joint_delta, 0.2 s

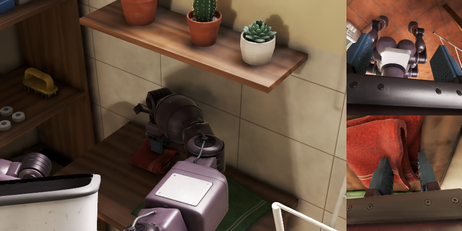R joints 107 59 -72 54 90 -83 -32, 886 -336 843, 2 1 -100, 78 -63 0, 40. L joints 93 36 -49 126 78 -115 101, 530 6 901, 0 0 -100, 0 -100 0, 94. Torso joints 94. Camera -579 -221 1988, 81 -9 -57, -12 -99 -2

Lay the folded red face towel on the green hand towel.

R495497501497498506499500
